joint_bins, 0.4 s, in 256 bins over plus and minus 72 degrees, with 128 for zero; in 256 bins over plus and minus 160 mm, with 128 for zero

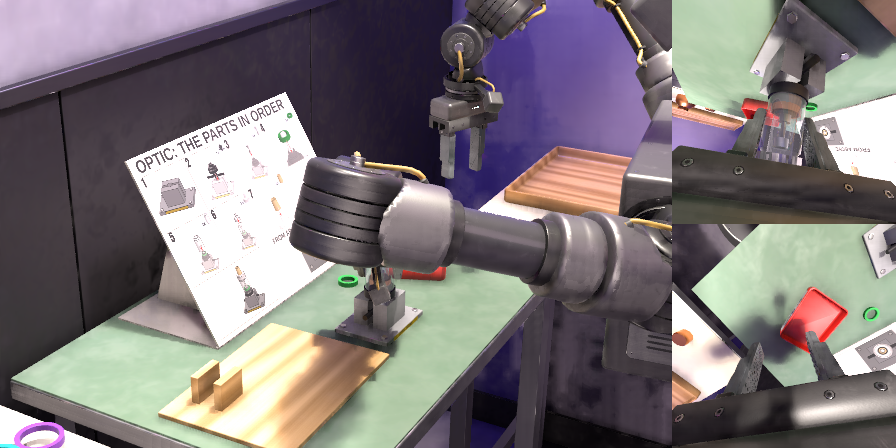R joints 144 24 -125 120 -58 38 -150, 436 -194 178, 0 0 -100, 48 87 0, 52. L joints 113 38 -114 124 -28 2 102, 481 61 92, 17 -69 -71, 97 23 0, 43. Torso joints 642. Camera -15 1377 755, 37 -85 -39, -92 -40 0

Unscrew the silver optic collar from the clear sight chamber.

128 128 128 128 128 128 128 121 136 116 124 144 114 86 182 77 128
